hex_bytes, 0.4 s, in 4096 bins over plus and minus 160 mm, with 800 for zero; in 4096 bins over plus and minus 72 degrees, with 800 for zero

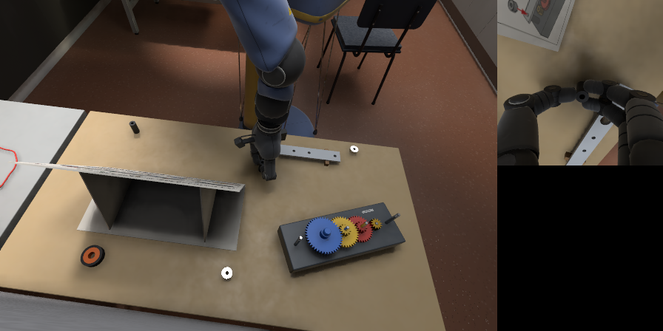R 68 625 394, 0 100 0, -23 0 97, 8, tips 0 -16 159, 15 14 161, -15 14 161. Base. Camera 1472, 4 85 53, 100 -4 0

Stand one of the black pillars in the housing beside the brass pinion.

800800800800800800FFF80080B7F280080B7ED8008097ED800800800
